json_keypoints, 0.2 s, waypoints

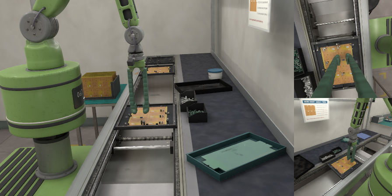R 466 -11 46, 0 0 -100, -100 0 0, 26. Camera 627 -1291 479, -9 95 -29, 99 8 -7
{"arm": {"points": [466.6, -10.6, 166.0, 489.4, -11.1, 45.9, 443.5, -10.9, 46.0]}}

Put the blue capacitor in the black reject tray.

{"arm": {"points": [468.8, -9.2, 164.5, 491.6, -9.7, 44.5, 445.7, -9.5, 44.6]}}
